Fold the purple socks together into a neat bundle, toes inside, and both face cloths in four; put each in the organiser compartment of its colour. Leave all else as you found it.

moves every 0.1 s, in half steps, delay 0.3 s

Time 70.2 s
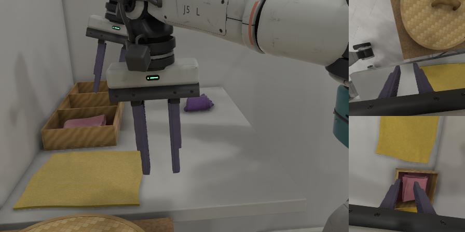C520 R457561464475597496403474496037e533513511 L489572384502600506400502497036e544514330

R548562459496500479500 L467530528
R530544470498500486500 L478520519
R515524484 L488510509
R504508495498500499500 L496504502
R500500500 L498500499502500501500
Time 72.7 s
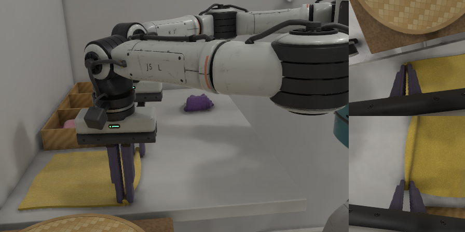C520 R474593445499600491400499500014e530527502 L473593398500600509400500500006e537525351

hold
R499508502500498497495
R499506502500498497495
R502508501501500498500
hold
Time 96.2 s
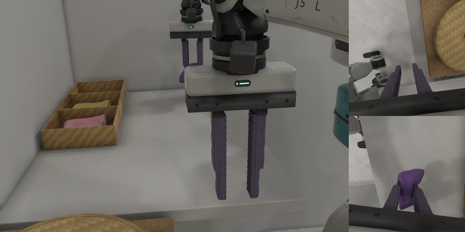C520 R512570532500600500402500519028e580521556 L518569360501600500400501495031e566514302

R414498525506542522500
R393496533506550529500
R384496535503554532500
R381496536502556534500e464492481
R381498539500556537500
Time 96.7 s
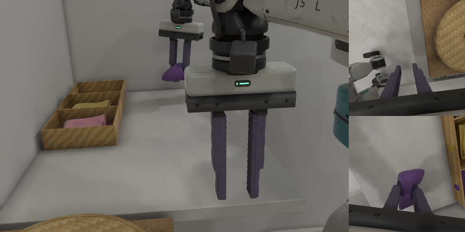C520 R497570536488599505410487542028e576520554 L518569360501600500400501495031e566514302

R380496540496554539500
R383498540493552540500
R382498537490550540500
R382500534486548542500
R388506533486546542500
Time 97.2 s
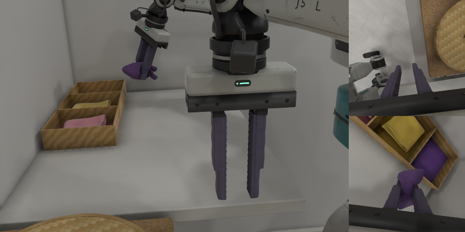C520 R464569546463591516452466581028e564519548 L518569360501600500400501495031e566514302

R413522533490534533500
R438536529494520521500
R458548526496510512500
R473558520499502504540
R481558516502500501540
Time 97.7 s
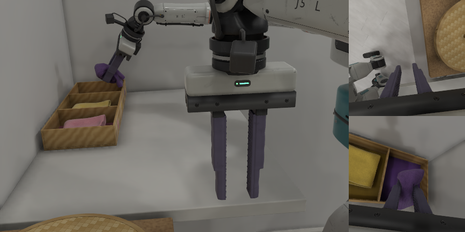C520 R437573555443579525498468595028e551523538 L518569360501600500400501495031e566514302

R483550512502500501540
R490530507500500503538
R498510503
hold
hold
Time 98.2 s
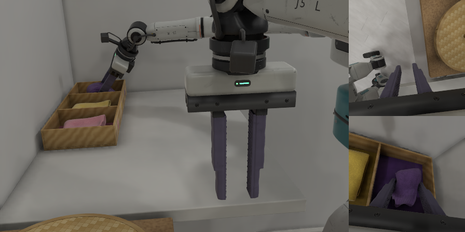C520 R430587560442577526501469595068e543530530 L518569360501600500400501495031e566514302

hold
R500504500501500498500
hold
hold
R512482494
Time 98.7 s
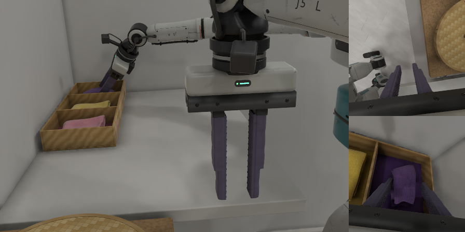C520 R430587560441576526501469595078e543531530 L518569360501600500400501495031e566514302

R527460488
R535444486
R539444484498500499512
R551442478494500491500
R566438472492500481526
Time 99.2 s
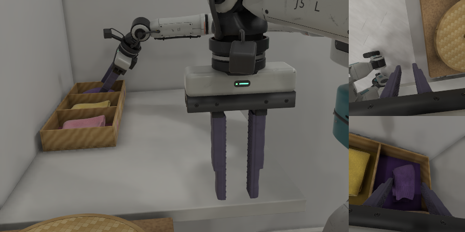C520 R434581558441576526501469595078e547529534 L518569360501600500400501495031e566514302

R579434464490500477500e527460520
R590436460489500474540 Le503490500
R594440458489498472500
R591444458488498473507
R576456465491500478500
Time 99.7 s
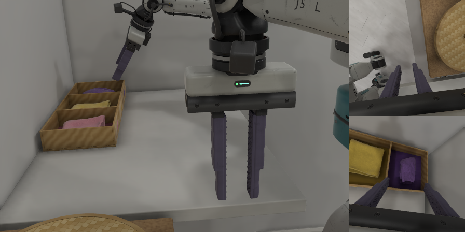C520 R451564551451585522498474597108e557520543 L518569360501600500400501495031e566514302

R558470473492500484500
R531484486496500489500
R511494496
hold
hold
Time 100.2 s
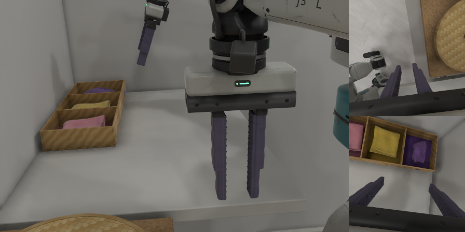C520 R471552542467593514493483598125e563515547 L518569360501600500400501495031e566513302

hold
hold
hold
hold
hold
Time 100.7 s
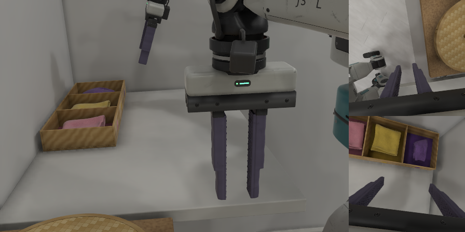C520 R472552542469594514493483598125e562514547 L518569360501600500400501495031e566513302

hold
hold
hold
hold
hold
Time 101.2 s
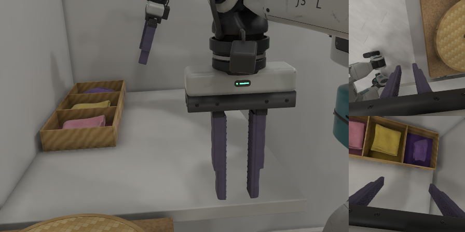C520 R472552542469594514493483598125e562514547 L518569360501600500400501495031e566513302

done
